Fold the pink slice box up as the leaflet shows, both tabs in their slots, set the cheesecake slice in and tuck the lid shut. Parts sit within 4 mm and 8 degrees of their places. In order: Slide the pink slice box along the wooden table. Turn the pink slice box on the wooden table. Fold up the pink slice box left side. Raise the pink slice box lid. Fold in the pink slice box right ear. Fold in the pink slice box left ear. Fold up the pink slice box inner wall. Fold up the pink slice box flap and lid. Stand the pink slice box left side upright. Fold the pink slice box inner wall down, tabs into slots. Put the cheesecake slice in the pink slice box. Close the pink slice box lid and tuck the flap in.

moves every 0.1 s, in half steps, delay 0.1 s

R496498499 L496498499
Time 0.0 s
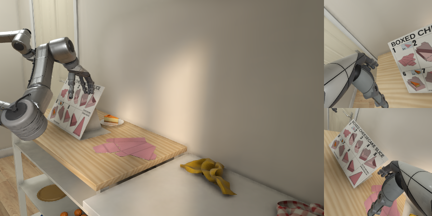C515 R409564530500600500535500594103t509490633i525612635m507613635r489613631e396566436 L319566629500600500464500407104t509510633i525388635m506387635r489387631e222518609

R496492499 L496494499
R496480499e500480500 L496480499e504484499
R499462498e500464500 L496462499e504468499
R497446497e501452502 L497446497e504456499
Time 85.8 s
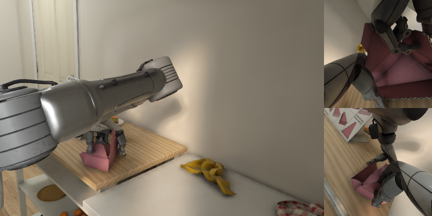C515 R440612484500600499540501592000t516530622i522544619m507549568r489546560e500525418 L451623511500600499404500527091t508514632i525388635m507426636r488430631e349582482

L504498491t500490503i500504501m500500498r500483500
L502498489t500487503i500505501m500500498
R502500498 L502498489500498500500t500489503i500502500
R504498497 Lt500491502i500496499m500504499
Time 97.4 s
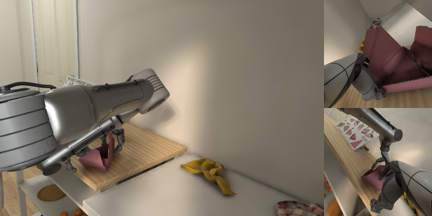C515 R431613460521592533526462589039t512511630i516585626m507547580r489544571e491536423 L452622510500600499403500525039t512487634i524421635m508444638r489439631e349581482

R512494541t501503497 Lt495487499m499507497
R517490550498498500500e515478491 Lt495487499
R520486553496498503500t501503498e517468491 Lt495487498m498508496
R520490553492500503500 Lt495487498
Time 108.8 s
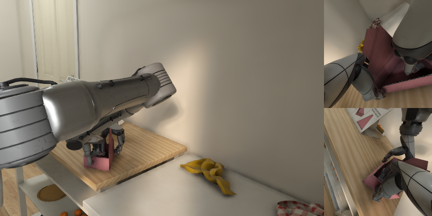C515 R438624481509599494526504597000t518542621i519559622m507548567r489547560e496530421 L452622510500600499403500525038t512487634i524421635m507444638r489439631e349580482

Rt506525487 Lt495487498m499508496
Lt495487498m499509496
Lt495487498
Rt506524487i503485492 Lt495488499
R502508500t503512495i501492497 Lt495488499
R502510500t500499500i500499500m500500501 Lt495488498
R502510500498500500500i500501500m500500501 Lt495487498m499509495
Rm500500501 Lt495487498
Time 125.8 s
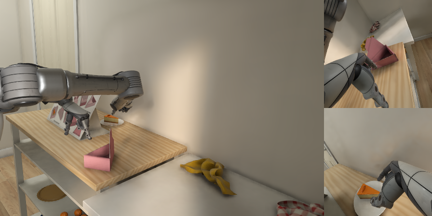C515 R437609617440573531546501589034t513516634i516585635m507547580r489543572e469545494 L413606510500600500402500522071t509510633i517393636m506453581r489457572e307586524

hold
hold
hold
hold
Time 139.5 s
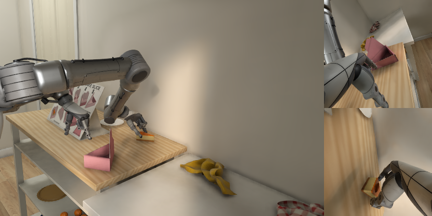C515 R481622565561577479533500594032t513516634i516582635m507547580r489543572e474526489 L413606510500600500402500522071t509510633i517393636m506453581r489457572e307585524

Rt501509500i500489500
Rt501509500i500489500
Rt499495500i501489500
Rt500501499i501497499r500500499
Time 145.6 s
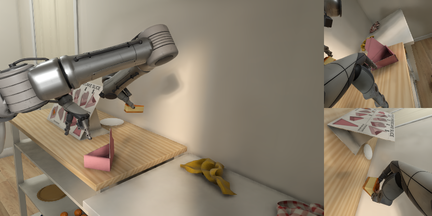C515 R466578546559576527458501591017t515526634i517570635m507548569r489546561e496503444 L413606510500600500403500522071t509510633i517393636m506453581r489457572e306585516

R454496542502496500500 L461498535500494500500 B488487488
R452496542500494500500 L459498537 B488487488
R451496545500494500500 L457498539500496500500 B488486488
R451496545502494500500 L458498537500496500500 B489486488
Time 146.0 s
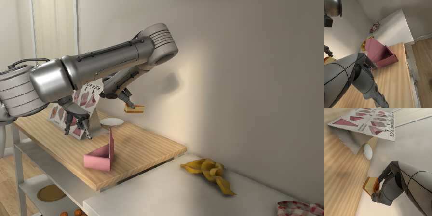C515 R466578546559577527458501591017t515526634i517570635m507548569r489546561e496503444 L413606510500600500403500523071t509510633i517393636m506453581r489457572e306584512

R451498547 L458500538500494500500 B488486487
R452498548500496500500e459500554 L458500538500494502500 B488487487
R450494544500494500500e458498552 L459498536500494502500 B488487487
R449494545502494500500e461502551 L457496539 B488486487
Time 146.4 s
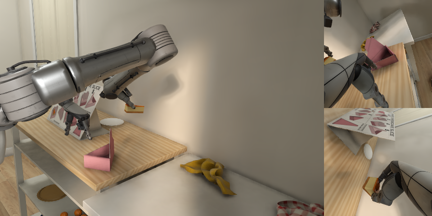C515 R467578546559577526459501591017t515526634i517570635m507548569r489546561e495503443 L413606510500600500402500522071t509510633i517393636m506453581r489457572e306582508

R451498545502494500500e461508549 L457498539500496500500 B487486488
R454498546502494500500e460510550 L460498538500494500500 B488486488
R452496546500494500500e460512548 L458500536500494500500 B488486487
R452494546500494500500e458510546 L458498538500496500500 B488486487
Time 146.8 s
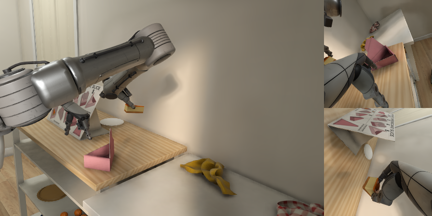C515 R467578546559577526458500591017t515526634i517570635m507548569r489546561e493504441 L413606510500600500402500522071t509510633i517393636m506453581r489457572e307581504

R455498543 L461498537500496500500 B488487488
R455496541502496500500 L461498535500496500500 B489487488
R455496542502494500500 L463498533502496500500 B489487488
R458498542 L463498534500494500500 B489487489
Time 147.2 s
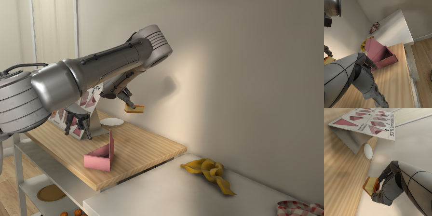C515 R467578545559577526459501591016t515526634i517570635m507548569r489546561e491505438 L414606510500600500403500523071t509510633i517393636m506453581r489457572e307579499

R460498538502496500500 L466498534 B489488489
R458496537502496500500e456510537 L466498532500496502500 B490488489
R460496537500494500500 L466498530502496502500 B490489490
R463496535 L468498529500496500500 B490489491
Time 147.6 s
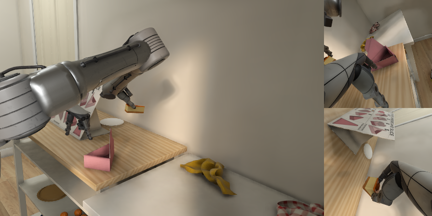C515 R467578545559577526459500591016t515526634i517570635m507548569r489546561e487507435 L414606509500600500403500523071t509510633i517393636m506453581r489457572e308578495

R465498533502496500500 L470498527500496500500 B491490490
R467498531502496500500 L470498527500496500500 B492490491
R471498529 L474498527 B492491491
R471498527502496500500 L474500525500498500500 B492491492
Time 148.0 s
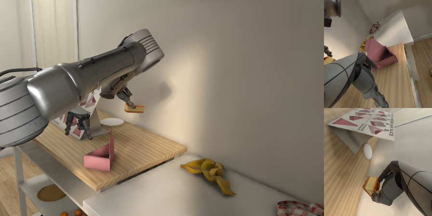C515 R467578545559577526459501591016t515526634i517570635m507548569r489546561e485509433 L414606510500600500403500523071t509510633i517393636m506453581r489457572e309577491

R473496525502496500500 L476498519500496500500 B492491492
R474496523e465510524 L478496517 B493492493
R478496521500498500500 L482496516 B494493494
R478498519t503507499i500494499 L482498516500498500500 B495494494
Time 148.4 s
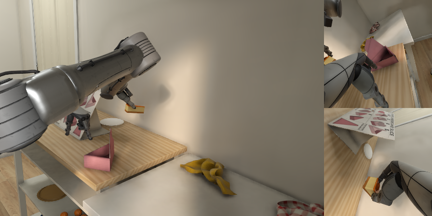C515 R467578545559577526459500591016t515526634i517570635m507548569r489546561e481510431 L414606509500600500403500523071t509510633i517393636m506453581r489457572e310575488

R482500516500496500500t503507499 L484500516 B495494495
R486498514t503507499 L487498512502498502500 B495495495
R485496510502498500500t502506499 L489498508502498502500 B496496496
R489496506t503506499 L491496505 B497496497
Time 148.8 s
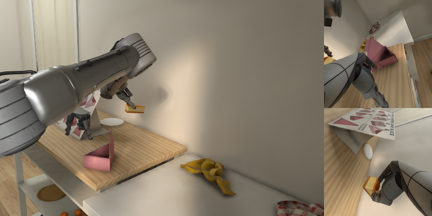C515 R468578545559577526459501591016t515527634i516571635m507548569r489546561e480512429 L414606509500600500403500523071t509510633i517393636m506453581r489457572e311574486

R491498505 L491498507 B498497498
R495498505 L495498505500498500500 B498498498
R496498503
L498498498 B499499499
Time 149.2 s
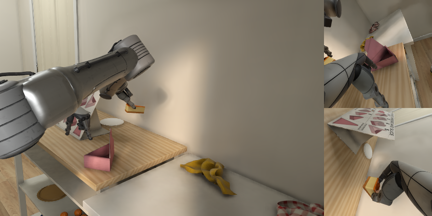C515 R468578545559577526459500591016t515527634i516570635m507548569r489546561e479513429 L414606509500600500403500523071t509510633i517393636m506453581r489457572e311574485

R499496496
hold
hold
L502498498
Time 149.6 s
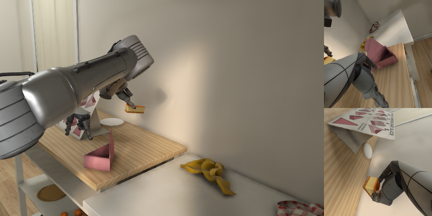C515 R468578545559576526459500591016t515527634i516570635m507548569r489546561e479513428 L414606509500600500403500523071t509510633i517393636m506453581r489457572e311574485

hold
hold
R487494478502492500500 L503498506
R469490456502484500500t502505499 L504500514
R449486429502474500500t502505499m499500501r500500501 L504500512
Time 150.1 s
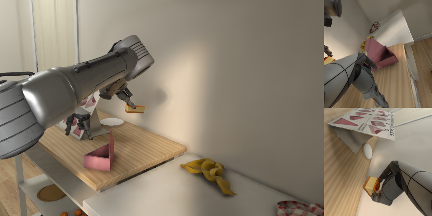C515 R466578543558576529456500590016t515527634i516571635m507548569r489546561e482511426 L414607510500600500403500523071t509510633i517393636m506453581r489457572e312574485

R438486412502468502500t502504499i501494499e557476459 L503498504
R437490406502464502500t502504499r500499501e558482457
R443496405502462502500t502504499m500500501r500499501e556492457
R451500404502460500500t502505500i500495499
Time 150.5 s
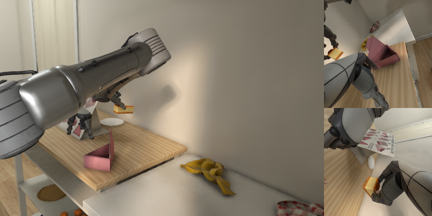C515 R452575525549575545435497576017t515526634i517570636m507548570r489545563e495507417 L415607512500600500403500523071t509510633i517393636m506453581r489457572e312574485

R455502402502460500500t502505500m500500502r500500501
R465502400502460502500
R472506397502458502500
R477518390502452500500
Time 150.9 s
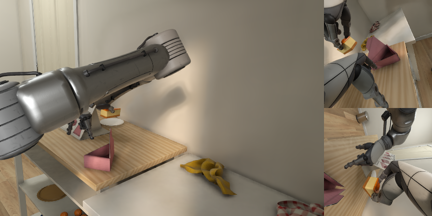C515 R444576508536573557418496557017t514526634i516570636m507547572r489545564e508509405 L415607512500600500403500523071t509510633i517393636m506453581r489457572e312574485

R478536384502450500500
R485554399502456502500
R493566424502468502500
R501580464500482500500t502504499
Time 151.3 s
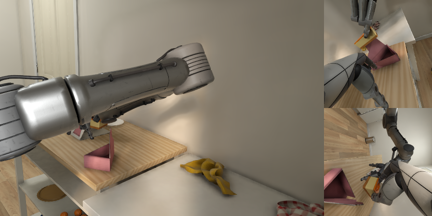C515 R439584488517572568404495529017t514526634i516570636m507548572r489545564e519521394 L415607512500600500403500523071t509510633i517393636m506453581r489457572e312574485

R505590493t502504499
R508586515
R511570521e496564513
R508538513e493536509
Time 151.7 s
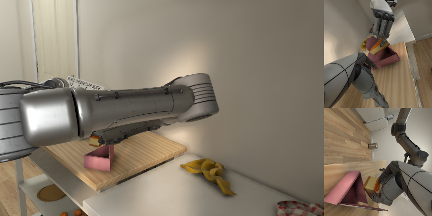C515 R440601488514572568403495524017t514526634i516570636m507548572r489545564e520536395 L415607512500600500403500523071t509510633i517393636m506453581r489457572e312574485

R502512502e498512502
R499496496e498502502
Re498502502
hold
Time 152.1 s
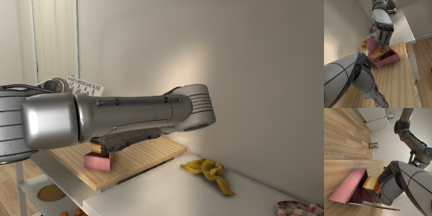C515 R441604489514572568403495524017t514526634i516570636m507548572r489545564e520537395 L415607512500600500403500523071t509510633i517393636m506453581r489457572e312573485

hold
hold
hold
R502498498
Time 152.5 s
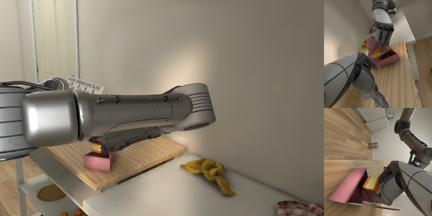C515 R441604489514572568403495524017t514526634i516570636m507548572r489545564e520537395 L415607512500600500403500523071t509510633i517393636m506453581r489457572e312574485

R502498500
hold
hold
hold
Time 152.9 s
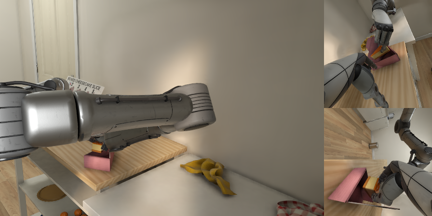C515 R441605489514572568403495524017t514526634i516570636m507548572r489545564e520537395 L415607512500600500403500523071t509510633i517393636m506453581r489457572e312574485

R502506498500498500500
R502516500500496500500
R502524500500496498500
R502526500500496498500
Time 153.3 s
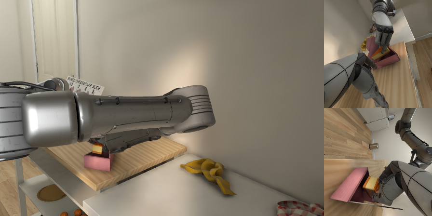C515 R442608490513572568403496522017t514526634i516570636m507548572r489545564e519540395 L415607512500600500403500523071t509510633i517393636m506453581r489457572e312574485

R504526499500496498500 L500498498
R504524499500496498500
R504524499502496498500
R504522499
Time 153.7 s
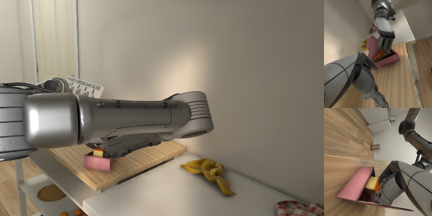C515 R443614490512572569402497519017t514526634i516570636m507548572r489545564e519544395 L415607512500600500403500523071t509510633i517393636m506453581r489457572e312573485

R504520499
R504516501
R502512500
R502508498
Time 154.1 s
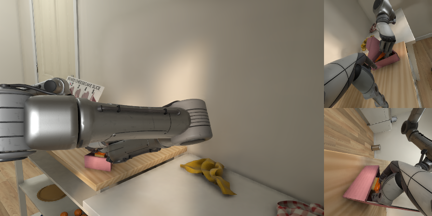C515 R443617491511571569402497519017t514526634i516570636m507548572r489545564e519548395 L415607512500600500403500523071t509510633i517393636m506453581r489457572e312573485

R502504498
hold
hold
hold
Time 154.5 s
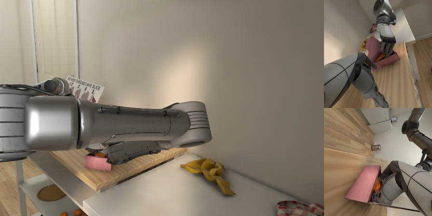C515 R443618491512571569402497519017t514526634i516570636m507548572r489545564e519548395 L415607512500600500403500523071t509510633i517393636m506453581r489457572e312573485

L526500488500498500500
L551502476500496500500
L559506473500494500500
L547508479
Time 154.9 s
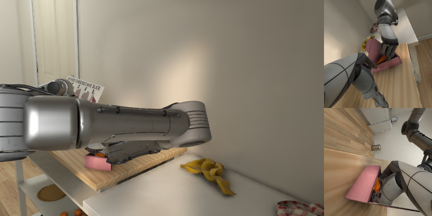C515 R443618491512571569402497519017t514526634i516570636m507548572r489545564e519548395 L423608509499600500402499520071t509510633i517393636m506453581r489457572e319575486

L528510488500498498500
L511512494
L500516498
L498516498
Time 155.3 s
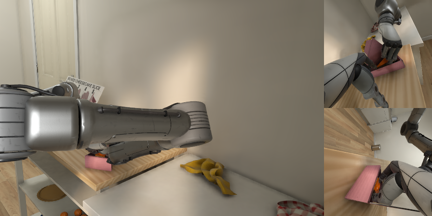C515 R443618491512571569402497519017t514526634i516570636m507548572r489545564e519548395 L427611507500600499402500520071t509510633i517393636m506453581r489457572e321577485

R499500496 L500512498
R499504496 L502508498
R500508498500498500500
R500510498
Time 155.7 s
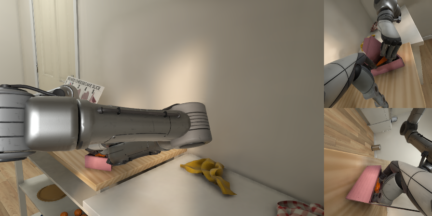C515 R443619491511572569402497519017t514526634i516570636m507548572r489545564e519549395 L427613507500600499402500520071t509510633i517393636m506453581r489457572e321578485

R500508498500498500500
R500508498500498500500
hold
hold
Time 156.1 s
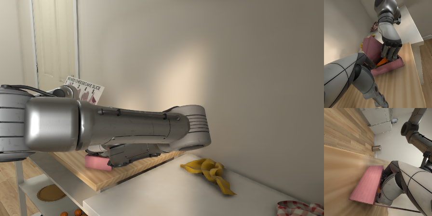C515 R443621491510572569402497518017t515526634i516570636m507548572r489545564e519551395 L427613507500600499402500520071t509510633i517393636m506453581r489457572e321578485

Rt500504499r500500501
hold
R500500498t500503500i501496499
Rt500501500i500499500r500500499 L498500498
Rt500499500i500501500r500500499
hold
Rt500499500i500501500 Li500494498
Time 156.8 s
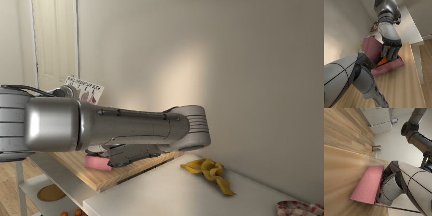C515 R443621491510572569402497518018t514525634i516572636m507548572r489545564e519551395 L427613507500600499402500520071t509510633i517393636m506453581r489457572e321579485

Rt500499500i500501500 Li500493498
Rt500497500i500503500 Li500493498
Ri500503500
Rt500497500 Li500501500
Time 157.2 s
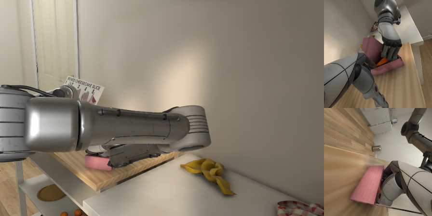C515 R444621491510572569402497518021t514523634i516573636m507548572r489545564e519551394 L426613508500600499402500520075t509510633i516386634m506453581r489457572e321579485

Rt500498500 L499498496
Rt500498500
hold
hold
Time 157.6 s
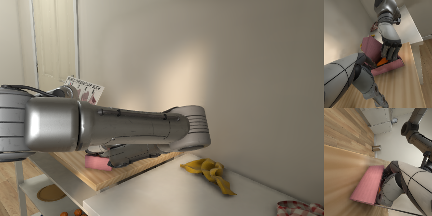C515 R443621491510572569402497518023t514522634i516574636m507548572r489545564e519551395 L426613507500600499402500520073t509510633i517388634m506453581r489457572e321579485

hold
Ri499501500
R500496498
R500492498
R499486496i500502500
R499480496
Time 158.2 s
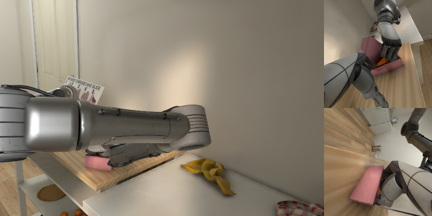C515 R443620490510572569402497518024t514521634i516575636m507548572r489545564e519550395 L426613507500600499402500520073t509510633i517388634m506453581r489457572e321579485

R497472496
R497466496
R495462493
R494460489t500502500i500502500m500500502r500499503
